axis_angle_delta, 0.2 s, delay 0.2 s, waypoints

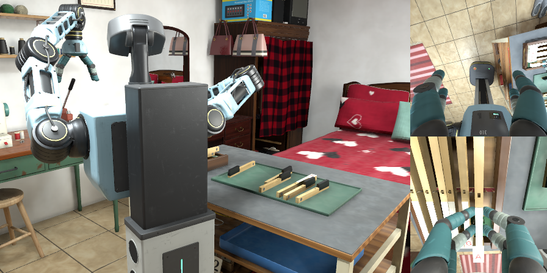R 424 -397 89, 0 0 -100, -98 -21 0, 7, tips 19 -11 130, 19 12 131, -19 12 131, -19 -11 131. L 475 60 429, 0 0 -100, 0 -100 0, 112, tips 19 66 131, 19 -66 131, -19 -66 131, -19 66 131. Base. Camera -874 406 520, 81 -54 -23, -56 -83 0

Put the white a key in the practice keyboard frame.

right position: -0.1 0.1 -0.4; rotation: 0.57 -0.10 -0.81 0.4; gripper: 0.0; thumb: 0.0 1.2 -0.6; index: 0.0 -1.9 -1.0; middle: 0.0 -1.8 -0.9; ring: 0.0 1.8 -0.9
left position: 0.0 0.0 0.0; rotation: -0.77 -0.60 -0.21 0.1
base: 0.0 0.0 0.1
